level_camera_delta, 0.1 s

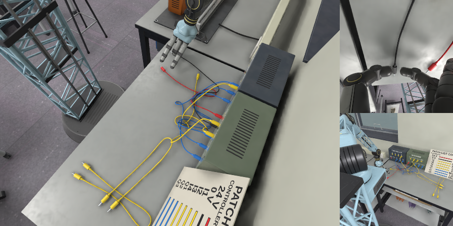R 64 682 721, -22 98 -3, -50 -14 -86, 18, tips 0 -22 157, 30 124 157, 0 19 159, -30 123 158. Camera 712, 2 89 46, 100 -3 0

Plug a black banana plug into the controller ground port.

R500506500500500500494t500503499i500499501m500493498r500499502
